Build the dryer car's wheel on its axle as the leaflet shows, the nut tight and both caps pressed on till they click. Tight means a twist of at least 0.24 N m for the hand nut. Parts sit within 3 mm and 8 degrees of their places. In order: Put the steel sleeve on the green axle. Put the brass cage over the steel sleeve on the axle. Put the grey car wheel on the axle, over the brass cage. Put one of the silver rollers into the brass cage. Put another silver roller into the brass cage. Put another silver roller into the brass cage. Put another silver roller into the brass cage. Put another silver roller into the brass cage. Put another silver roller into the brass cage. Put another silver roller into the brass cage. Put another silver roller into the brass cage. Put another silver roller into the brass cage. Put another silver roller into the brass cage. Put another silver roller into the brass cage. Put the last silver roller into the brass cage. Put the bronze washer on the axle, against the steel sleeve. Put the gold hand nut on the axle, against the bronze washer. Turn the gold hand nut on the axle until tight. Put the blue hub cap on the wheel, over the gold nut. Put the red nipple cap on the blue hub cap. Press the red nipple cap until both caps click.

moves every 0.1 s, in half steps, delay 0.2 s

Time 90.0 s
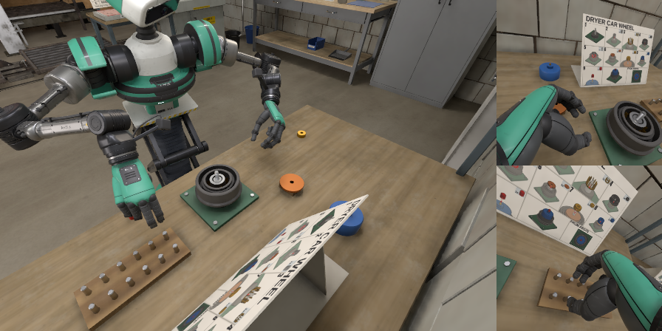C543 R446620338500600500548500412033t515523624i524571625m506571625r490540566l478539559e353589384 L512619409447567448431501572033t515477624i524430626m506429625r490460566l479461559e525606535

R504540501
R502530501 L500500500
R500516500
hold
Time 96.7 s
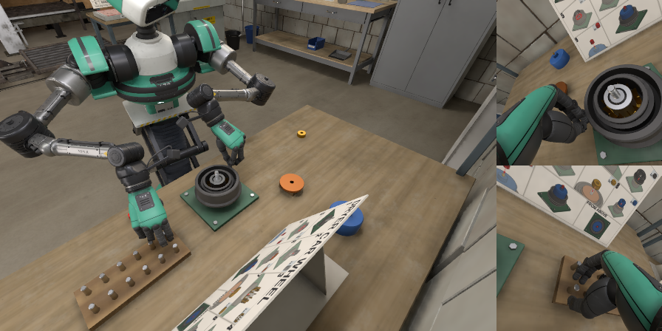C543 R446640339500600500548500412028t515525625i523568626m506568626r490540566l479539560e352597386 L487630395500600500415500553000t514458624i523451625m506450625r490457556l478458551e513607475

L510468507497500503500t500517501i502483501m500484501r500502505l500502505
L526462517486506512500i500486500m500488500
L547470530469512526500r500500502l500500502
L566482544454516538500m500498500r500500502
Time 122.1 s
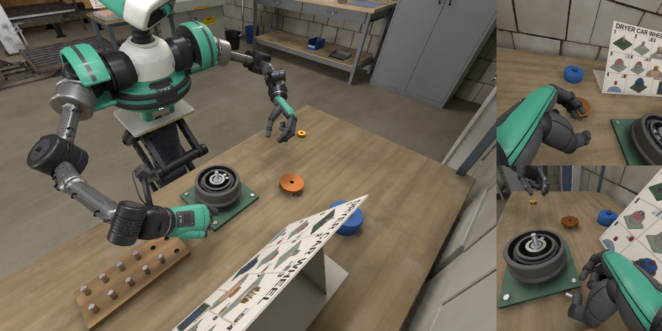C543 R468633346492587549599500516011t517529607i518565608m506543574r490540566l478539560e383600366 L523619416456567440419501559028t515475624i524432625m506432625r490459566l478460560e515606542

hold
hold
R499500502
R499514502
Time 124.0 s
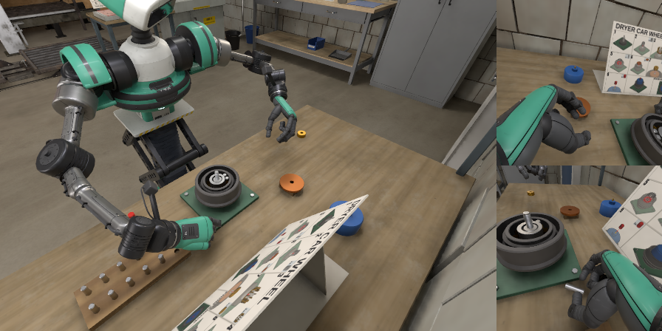C543 R469645345493586550599500516011t517529607i518565608m506543574r490540566l478539560e385604368 L523619416456567440419500559028t515475624i524432625m506432625r490459566l478460560e515606542

R500512500
R502524501
R502528501
R503524499
R498522499
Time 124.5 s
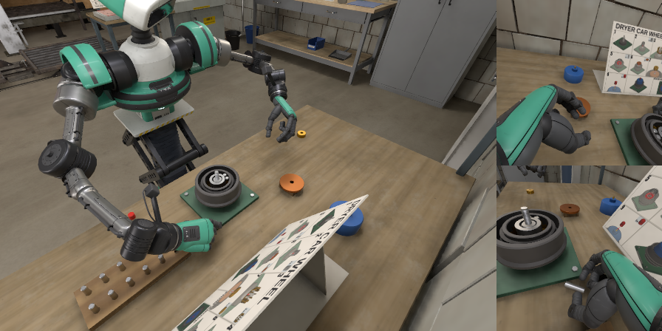C543 R470649345493586550599500516011t517529607i518565608m506543574r490540566l478539560e386606368 L523619416456567440419500559028t515475624i524432625m506432625r490459566l478460560e515606542

R497520501
hold
R499512504499498502500
R499512504i499501501
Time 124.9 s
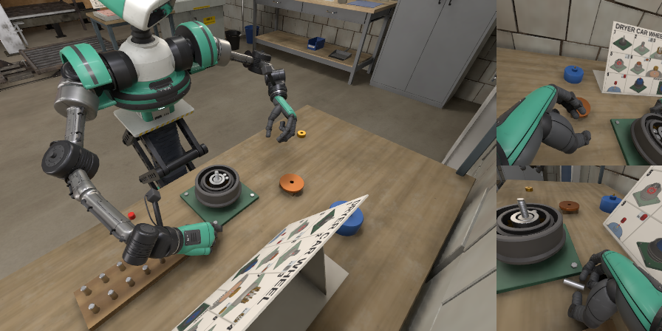C543 R470651345494587550599498515011t517529607i518565607m506543574r490540566l478539560e387607369 L523619416456567440419501559028t515475624i524432625m506432625r490459566l478460560e515606542

hold
hold
Rt500505500i500496501
Rt500505500
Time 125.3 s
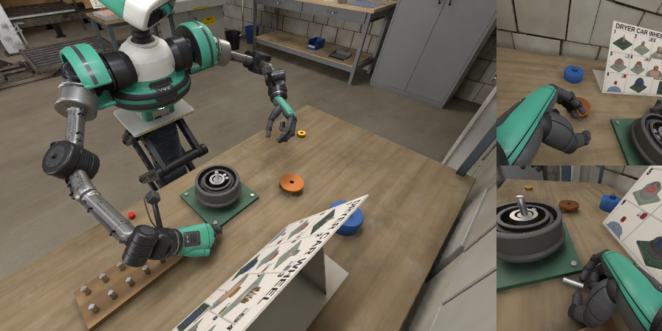C543 R469653345493587550599499515011t517529607i517565608m506543574r490540566l478539560e387607369 L523619415456567440419500559028t515475624i524432625m506432625r490459566l478460560e515606542

Ri500495500
Ri501494500
Rt500501500
Rt500501500i501494500
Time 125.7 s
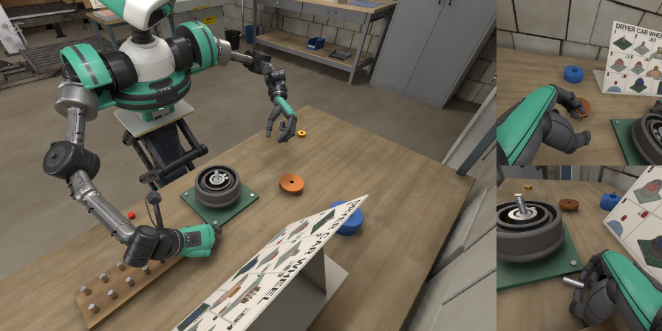C543 R470653345493587550599499515004t517534607i518562608m506543574r490540566l478539560e387607369 L524619415456567440419500559028t515475624i524432625m506432625r490459566l478460560e515606542

Rt500499500i500499500
Rt500500499i500498498m500500499r500500499l501500499
R501502504t501503497i501496497m500500497r500500497l501500497
Ri501497498
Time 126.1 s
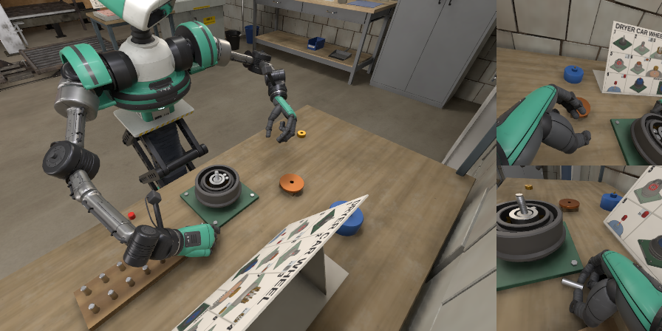C543 R469653345493587550599499515002t517533606i518558608m506543574r490540566l479539560e387607369 L523619415456567440419501559028t515475624i524432625m506432625r490459566l478460560e515606542

Rt501504498i501496499m500500497r500500497l501500497
Rm500500497r500500497l501500497
R501498504t500503499m500500497
Rm500500497r500500497l500500498
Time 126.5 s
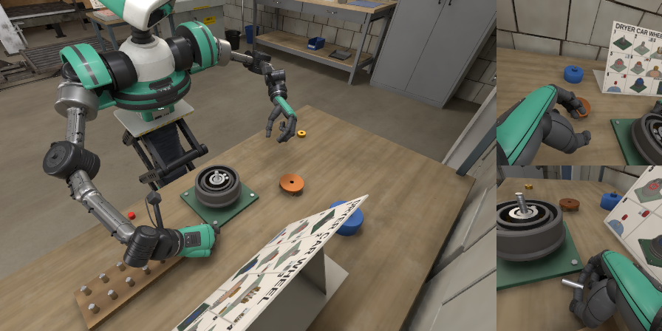C543 R469653345493587550599499515000t518535605i519556607m506544570r490540562l479539556e387607369 L523619415456567440419500559028t515475624i524432625m506432625r490459566l478460560e515606542

Rm500500497r500500497l500500498
R501498504
R501490504m500500497r500501498l500501498
R501480504
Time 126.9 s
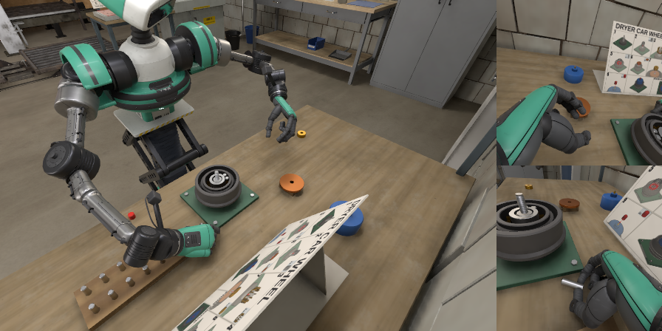C543 R469653345493587550599500516000t518535606i519556607m506544566r490540558l479539553e387607369 L523619415456567440419500559028t515475624i524432625m506432625r490459566l478460560e515606542

R501474504
R499474502t500502499i500498499m500501498r499501499l500501499
R500470500t500501499m500501500r499502500l500501500
R499462497m500500502r500501501l500500501
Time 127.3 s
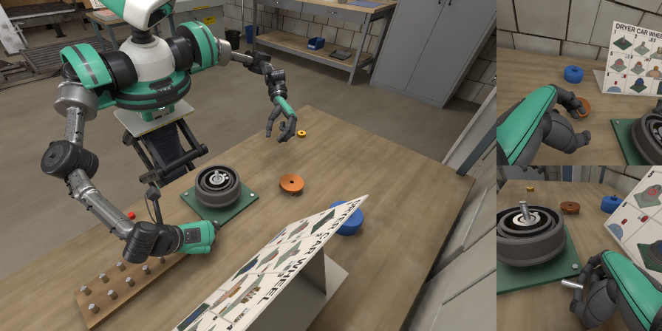C543 R469649346492587549599500516001t518535606i519557608m506544564r490541557l479540552e386606369 L523619416456567440419501559028t515475624i524432625m506432625r490459566l478460560e515606542

R499458497t500501500i500498499m500500503r500500502l500500502
R498462499m500500503r500500502e494482492
R499478502
hold
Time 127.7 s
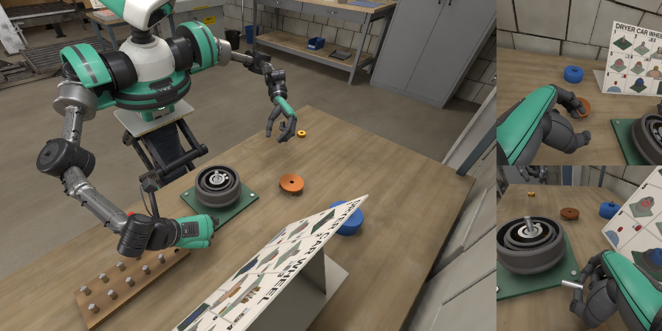C543 R469641345492587549599500516001t518534606i518557608m506544566r490542559l478541553e385603367 L523619416456567440419500559028t515475624i524432625m506432625r490459566l478460560e515606542

R500498500
hold
Rr500499501l501499501
R499488502492500498500 L492500498500502500500
R499468504478502495500 L480500490500508500500
